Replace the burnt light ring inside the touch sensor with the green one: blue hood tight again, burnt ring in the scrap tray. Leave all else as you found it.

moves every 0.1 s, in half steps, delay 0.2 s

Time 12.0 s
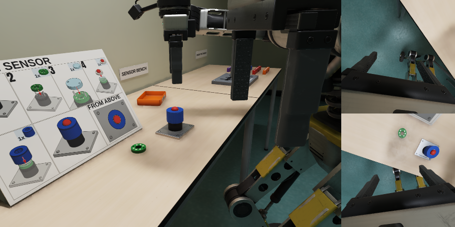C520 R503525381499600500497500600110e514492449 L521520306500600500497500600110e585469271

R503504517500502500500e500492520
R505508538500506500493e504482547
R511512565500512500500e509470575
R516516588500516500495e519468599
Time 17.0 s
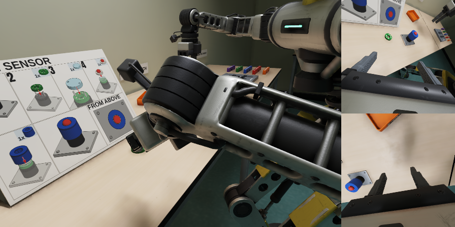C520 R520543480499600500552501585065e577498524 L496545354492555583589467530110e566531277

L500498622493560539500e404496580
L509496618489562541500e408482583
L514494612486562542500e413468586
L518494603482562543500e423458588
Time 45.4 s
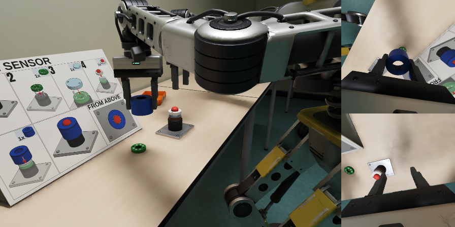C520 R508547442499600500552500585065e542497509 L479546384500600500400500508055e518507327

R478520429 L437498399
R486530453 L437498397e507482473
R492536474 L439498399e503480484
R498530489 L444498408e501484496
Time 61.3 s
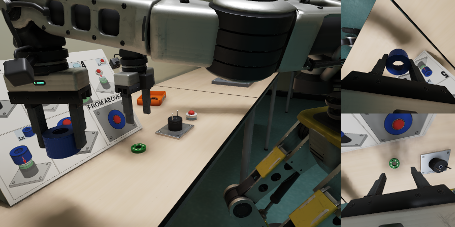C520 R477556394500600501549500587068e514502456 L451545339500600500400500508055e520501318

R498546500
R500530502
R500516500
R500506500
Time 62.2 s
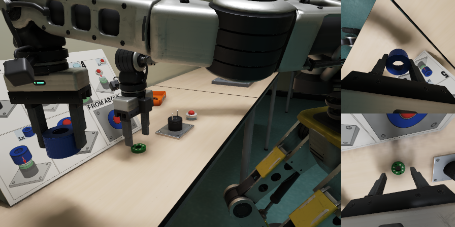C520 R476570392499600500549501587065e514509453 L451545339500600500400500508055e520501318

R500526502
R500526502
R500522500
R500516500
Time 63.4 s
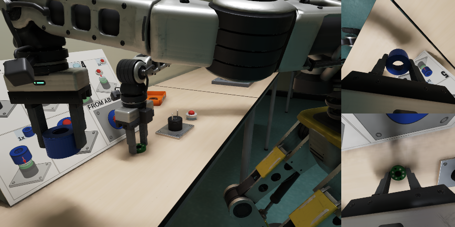C520 R476578392499600500549501587042e515513452 L451545339500600500400500508055e520501318

R500486500
R500478500
R500472500
R500472500
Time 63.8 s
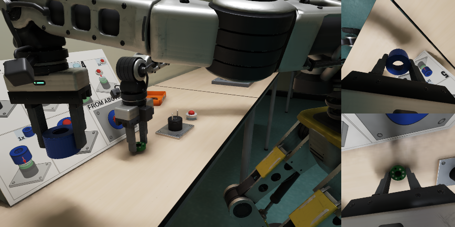C520 R476576392499600500549501587042e515512452 L451545339500600500400500508055e520501318

R500478500
R500488500
hold
hold
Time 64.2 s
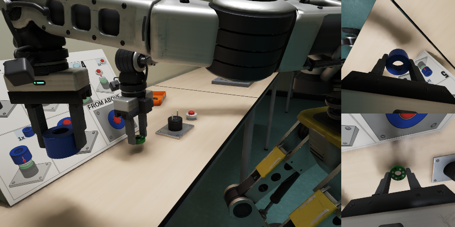C520 R476570392499600500549501587042e514509453 L451545339500600500400500508055e520501318

hold
R507482505
R515460517
R526436533
R538426546500496498500
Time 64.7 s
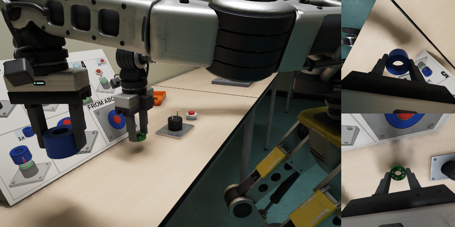C520 R477567393499600500549501587042e514508454 L451545339500600500400500508055e520501318

R538444546500472498500
R534472539502446498500
R534490537502434498500
R536496539500432500500
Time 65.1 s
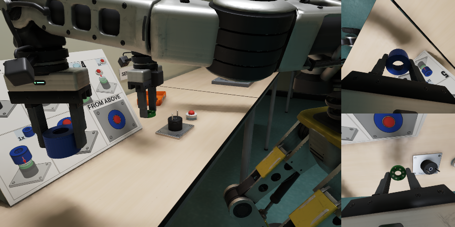C520 R484554402499600499536501593042e515501466 L452545339500600500400500508055e520501318

R537500541500432500500
R537500541500432498500
R535500541500434498500
R535502541500434500500e520494544
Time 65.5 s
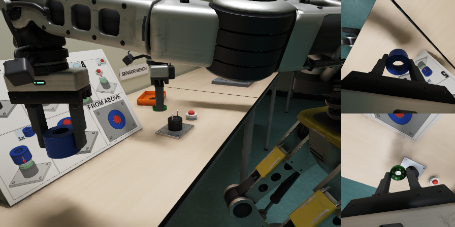C520 R492554411499600499484501599042e518501477 L451545339500600500400500508055e520501318

R534502539500436500500
R530502534502444498500
R522508524502460498500
R514514515500476500500
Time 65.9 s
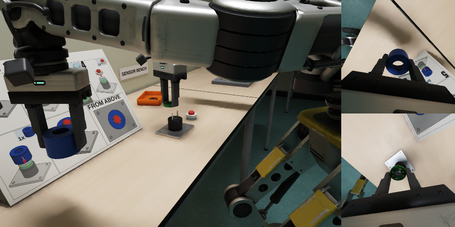C520 R500554420499600499439501579042e523500487 L452545339500600500400500508055e520501318

R507520507500488500500
R504520503
R502514500
R500506500
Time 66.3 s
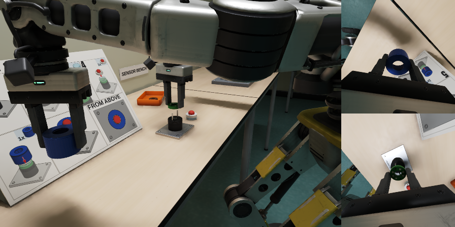C520 R503557423500600500426500568042e526502491 L451545339500600500400500508055e520501318

hold
hold
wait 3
R500504498
R500508498
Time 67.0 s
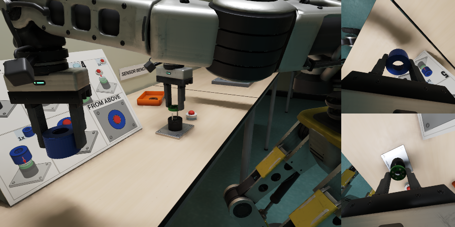C520 R503559423500600500426500568042e526503491 L451545339500600500400500508055e520501318

R500510500
R500510500
R500512500
R500512500
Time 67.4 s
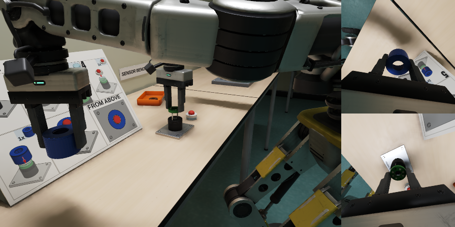C520 R503560423500600500426500568042e526503491 L451545339500600500400500508055e520501318

hold
hold
hold
R500504500
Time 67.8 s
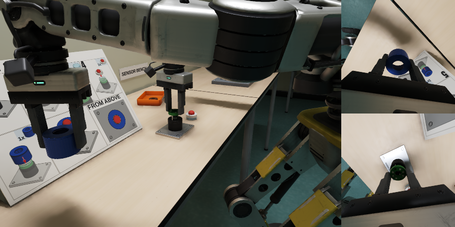C520 R503562423500600500426500568042e526504490 L451545339500600500400500508055e520501318

R500510500
R500514500
R500516498
R500514498
R500510500500500500520
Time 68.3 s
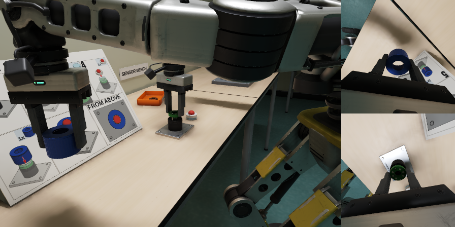C520 R503564423500600500426500568042e526505490 L451545339500600500400500508055e520501318

R500506500
hold
hold
hold
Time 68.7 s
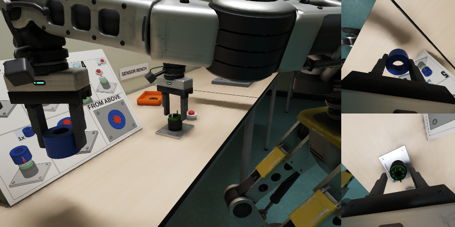C520 R503566423500600500426500568062e526506490 L451545339500600500400500508055e520501318

hold
R500480500
R502462502500502500505
R511454518500516500500
R522456537500534500500
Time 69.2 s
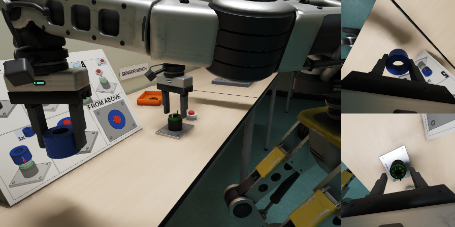C520 R503563423500600500427500568062e526506490 L451545339500600500400500508055e520501318

R531474552500550500500
R537492564500560500500
R540500570498564500500
R540502568500564500500
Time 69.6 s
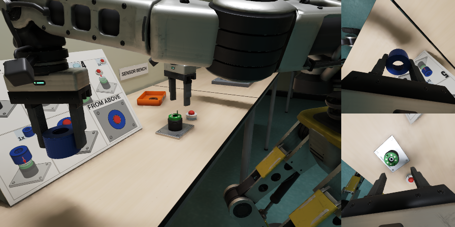C520 R508556432499600500450500586067e531502498 L451545339500600500400500508055e520501318

R533510555500560498500
R525520541500550498500e543500532
R519536530500530498500
R512548523
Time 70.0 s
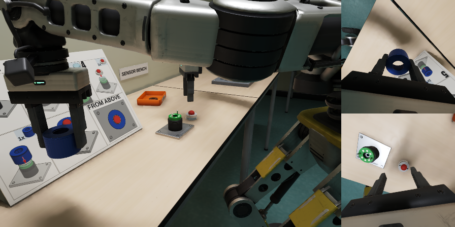C520 R516558445499600499495501600067e544503510 L452545339500600500400500508055e520501318

R508542512
R504530503
R500516500
R500506500
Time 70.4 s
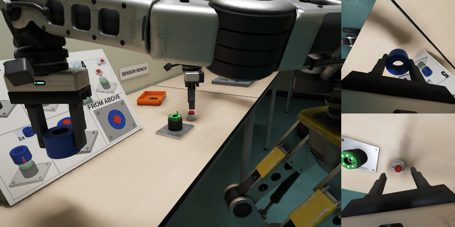C520 R519566449500600499503501600067e549505514 L451545339500600500400500508055e520501318

R500502500
hold
hold
R502512500
R502526500
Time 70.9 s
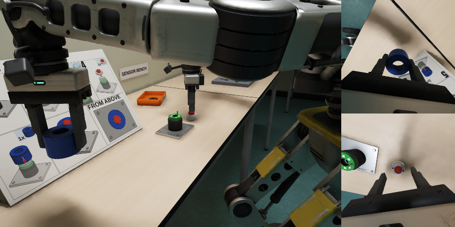C520 R519568449500600500503500600067e549506514 L451545339500600500400500508055e520501318

R502532500
R500530500
R500528500
R500524500
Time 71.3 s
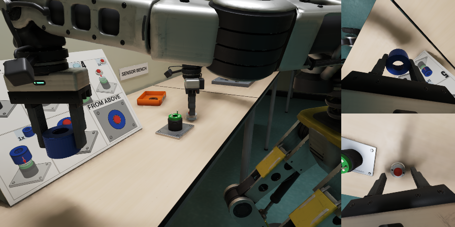C520 R519573449500600500503500600067e549507513 L451545339500600500400500508055e520501318

R500512500
hold
R500500500
R500500500500500502465
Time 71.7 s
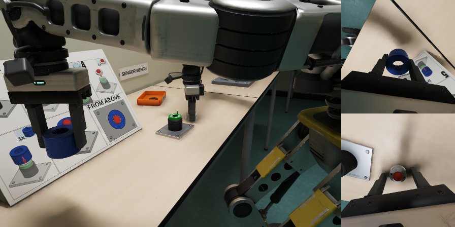C520 R519578449500600500503500600067e549509513 L451545339500600500400500508055e520501318

hold
hold
hold
hold
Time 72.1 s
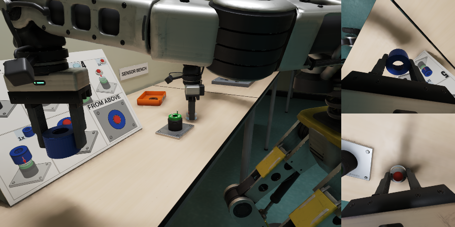C520 R519578449499600499503501600042e549509513 L451545339500600500400500508055e520501318

R500500500
R500496500
R500486500
R500476500
R500472500
R500474500
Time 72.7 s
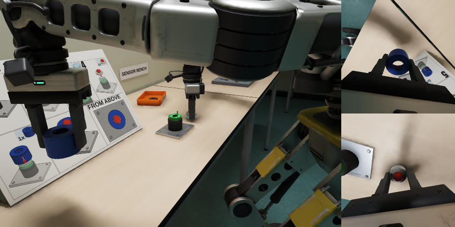C520 R519576449499600499503501600042e549509513 L451545339500600500400500508055e520501318

R500480500
R500486500
hold
hold
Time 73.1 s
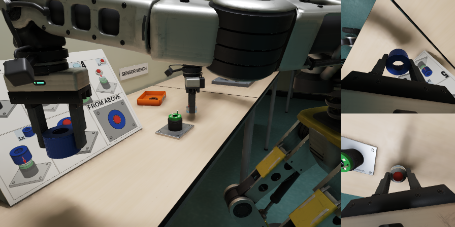C520 R519570449499600499503501600042e550507514 L451545339500600500400500508055e520501318

hold
R500482500
R498460498
R490434486
R479420468e460468474
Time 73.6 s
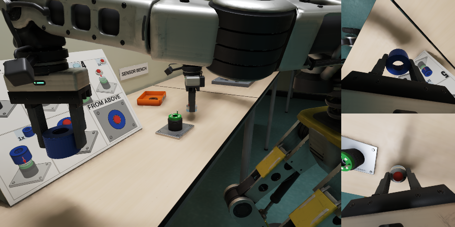C520 R519568449499600499503501600042e550506514 L451545339500600500400500508055e520501318

R460442440e432472451
R448476417
R447496411
R452502420500500500500
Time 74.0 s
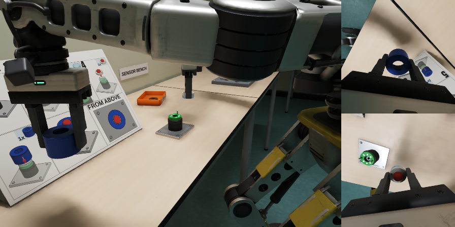C520 R514554442499600499503501600042e541501508 L452545339500600500400500508055e520501318

R464510441
R478520463
R491522484
R497520495
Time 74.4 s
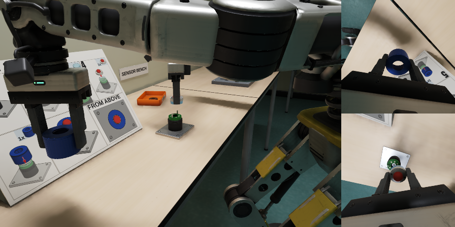C520 R504554425500600500503500600042e527501492 L451545339500600500400500508055e520501318

R500514498
hold
R500502500
hold
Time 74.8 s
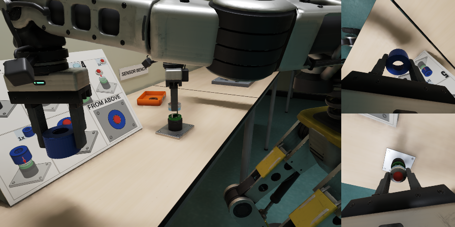C520 R503559422500600500503500600042e526503490 L451545339500600500400500508055e520501318

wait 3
R502504500
R502508500
R502510502500502500500
R500510502
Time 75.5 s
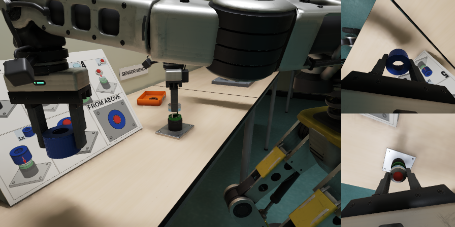C520 R503559422499600500503500600042e526503490 L451545339500600500400500508055e520501318

R500510500
R500510500
R500508500
hold
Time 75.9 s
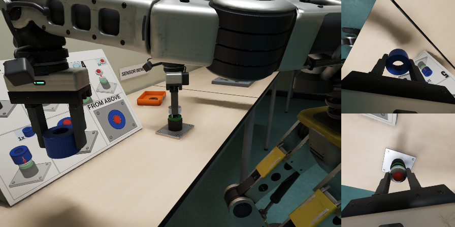C520 R503561423499600500504500600042e526505491 L451545339500600500400500508055e520501318

hold
hold
R500502500500500500507
R500506500
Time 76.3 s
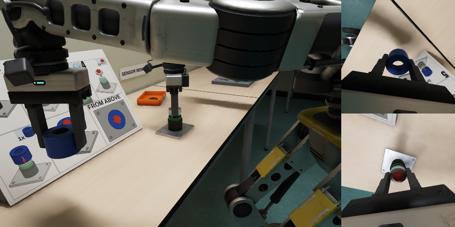C520 R503562423499600500504500600042e526505491 L451545339500600500400500508055e520501318

R500508500
R500508500
R502506500
hold
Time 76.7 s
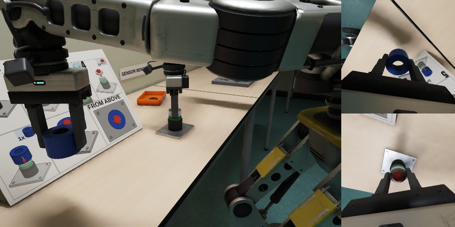C520 R503564423499600500504500600042e526506491 L451545339500600500400500508055e520501318

R500502500
hold
hold
R500502500500500500521 L511500516
R500498500 L524500537500502500500
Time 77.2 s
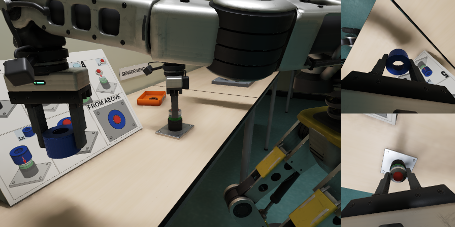C520 R503564423499600500504500600042e526506491 L452545339500600500400500508055e520501318

R500484500 L539500564500504500500
R500464500 L553500587500506498500
R503440509 L560500596500506498500
R504424521 L561502601500506500500
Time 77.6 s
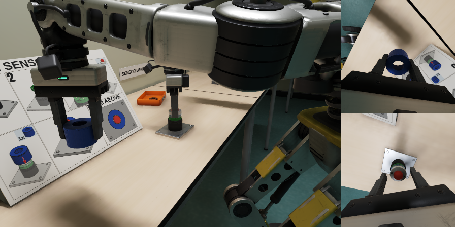C520 R503562423499600500504500600063e526505491 L458545349500600500401500510055e521503316

R515442553 L563502603500506500500e493510525
R525470584e557482569 L563502601500506498500e492506533
R528486601 L563500603500506498500e491498541
R528490601 L561500601500506500500e490486545
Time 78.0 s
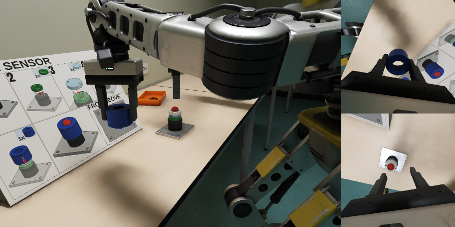C520 R505549431499600500504500600063e529499496 L472546372500600499401500515055e520506319

R530490601 L561500599502506500500e491490549
R530490601 L561502599502506498500e491498561
R531490599 L561502601500506498500
R529492599 L559502598500506500500
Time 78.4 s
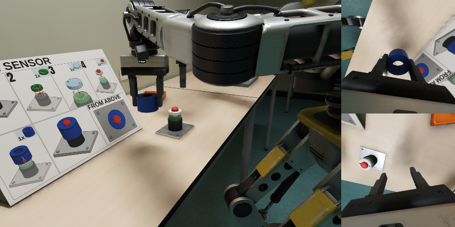C520 R512546454499600499504501600063e548498513 L486545394500600500402500520055e518505329

R525490588 L555500591502506500500
R519494573 L548504580500504500500
R513496549 L534516557500502500500
R509496528 L518526534502502500500
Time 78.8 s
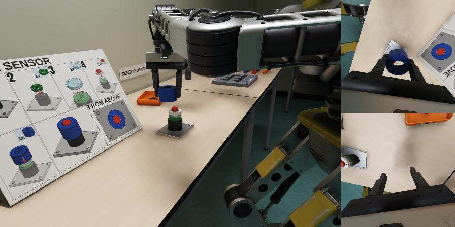C520 R518544474499600499504501600063e569499522 L499546415500600500403500524055e517505345

R502498513 L507528516
R499500504 L503524507
L500516502
hold
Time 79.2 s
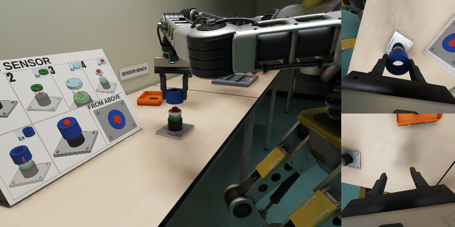C520 R520543480499600499504501600063e575499524 L502551422500600500403500525055e518508353

hold
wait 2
L498514498500496500500
L498530498500490500504
L500540498500488500500
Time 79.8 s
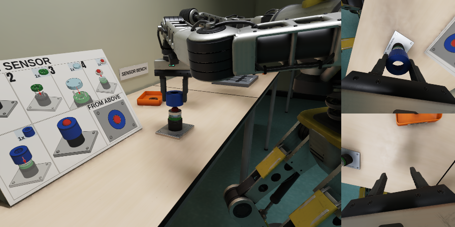C520 R520544480499600500504500600063e575499524 L502553422500600500403500525055e518509353

L500542500500486500500e502516498
L500536500500488500500
L500530500500492500500
L500522500
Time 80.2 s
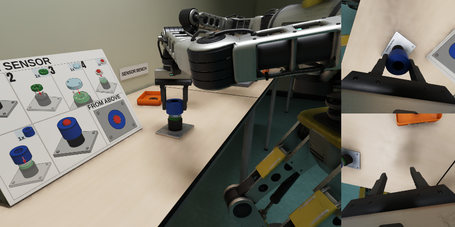C520 R520543480499600500504500600063e575499524 L502561422500600500401500516055e519513352

L500516500500504500500
L498508500500526500500
L498506498500552500500
L498506498500578500500
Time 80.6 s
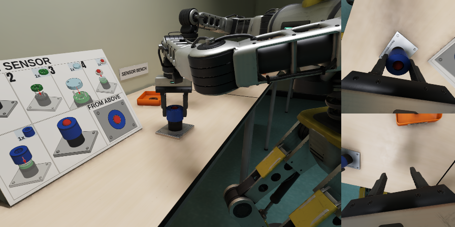C520 R520544480499600500504500600063e575499524 L502565422500600500401500514056e519515352

L498506498500594500500e498490500
L498506498500600500500e496486499
L498506498500604500500
L498506498500604500500
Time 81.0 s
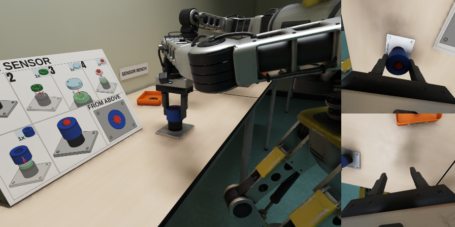C520 R520543480499600500504500600063e575499524 L502566422500600500423500563055e519514352

L498506498500602502500
L498506498500602502500
L498506498500604500500e498490500
L498506498500604500500e498488500
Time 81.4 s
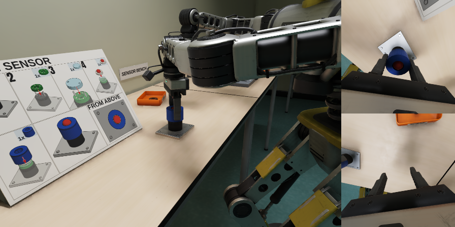C520 R520544480499600500504500600063e575499524 L502566422500600500489500599055e519512352

L498506498500604500500
L498506498500604500500
L498506498500602500500
L498506498500602500500
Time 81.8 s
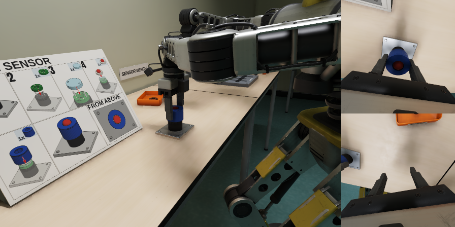C520 R520544480499600500504500600063e575499524 L502566423500600500563500578055e518510352

L498506498500604500500e498492500
L498504498500604500500e498490500
L498504498500604500500e500496498
L498504498500602500500e500496498
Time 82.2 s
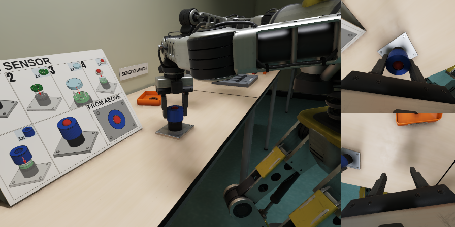C520 R520544480499600500504500600063e575499524 L503566423500600500599500510055e518509352

L498504498500602500500e500498500
L498504498500604500500e498496498
L498504498500604500500e498494498
L498504498500604502500
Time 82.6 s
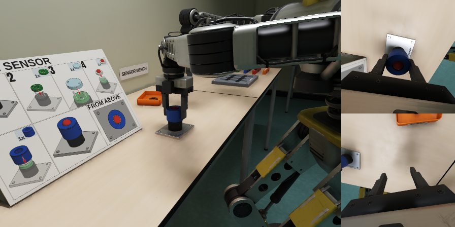C520 R520544480499600500504500600063e576498524 L503566422500600500578500437055e518508352

L498504498500602502500
L498504498500602500500
L498504498500604500500
L498504498500604500500e500494500
